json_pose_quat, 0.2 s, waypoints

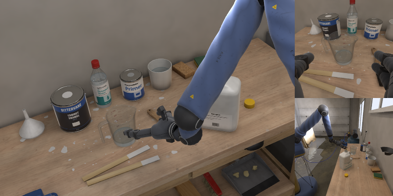R 750 -511 183, 79 -42 -44, -52 -84 -13, 134, tips 0 -79 176, 15 77 178, -15 77 178. Camera 279 430 1174, 33 -70 -64, -93 -35 -10
{"arm": {"position": [0.750, -0.511, 0.183], "rotation": [0.092, 0.807, -0.265, 0.519], "gripper": 0.134, "thumb": [0.000, -0.079, 0.176], "index": [0.015, 0.077, 0.178], "middle": [-0.015, 0.077, 0.178]}}

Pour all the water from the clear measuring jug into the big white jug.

{"arm": {"position": [0.772, -0.514, 0.136], "rotation": [0.137, 0.793, -0.190, 0.562], "gripper": 0.133}}
